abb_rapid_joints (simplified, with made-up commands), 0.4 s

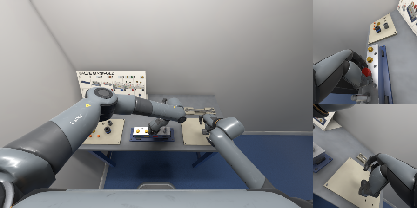R joints -19 39 -18 129 10 -63 34, 433 -270 147, -1 0 -100, 100 1 -1, 16, tips 17 24 107, 26 69 109, 6 44 75, -13 40 66. L joints 73 10 -100 73 91 -96 -161, 451 5 82, 0 0 -100, 49 -87 0, 30, tips 21 -24 124, 26 -71 125, 6 -70 125, -14 -43 56. Torso joints 867. Base. Head 0 52. Camera 126 0 752, 62 0 -78, 0 -100 0
T_ROB_R: MoveAbsJ [-19.2,39.2,-18.0,128.8,9.8,-63.0,33.8], v10, fine, tool0;
T_ROB_R: g_MoveTo 15.6;
T_ROB_R: Set_thumb [17.1,24.0,107.5];
T_ROB_R: Set_index [25.9,68.5,109.1];
T_ROB_R: Set_middle [5.6,43.6,74.7];
T_ROB_R: Set_ring [-13.1,40.2,66.2];
T_ROB_L: MoveAbsJ [73.2,9.8,-99.6,72.7,91.2,-95.9,-160.9], v10, fine, tool0;
T_ROB_L: g_MoveTo 29.8;
T_ROB_L: Set_thumb [21.0,-24.1,123.5];
T_ROB_L: Set_index [25.7,-70.6,124.6];
T_ROB_L: Set_middle [5.6,-70.1,124.5];
T_ROB_L: Set_ring [-13.6,-43.2,56.0];
Set_torso [867.3];
Set_base [0.0,0.0,0.0];
Set_head [0.0,51.6];

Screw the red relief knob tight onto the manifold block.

T_ROB_R: MoveAbsJ [-19.1,39.2,-18.1,128.8,9.8,-63.1,33.9], v10, fine, tool0;
T_ROB_R: g_MoveTo 16.1;
T_ROB_R: Set_thumb [17.1,23.9,107.5];
T_ROB_R: Set_index [26.1,68.6,109.1];
T_ROB_R: Set_middle [5.6,43.6,73.9];
T_ROB_R: Set_ring [-13.3,40.2,66.3];
T_ROB_L: MoveAbsJ [70.8,10.5,-94.6,67.9,96.1,-96.2,-150.9], v50, fine, tool0;
T_ROB_L: g_MoveTo 35.2;
T_ROB_L: Set_thumb [21.0,-21.1,123.5];
T_ROB_L: Set_index [25.7,-73.6,124.6];
T_ROB_L: Set_middle [5.6,-72.1,124.5];
T_ROB_L: Set_ring [-13.5,-43.2,55.9];
Set_head [0.1,51.5];
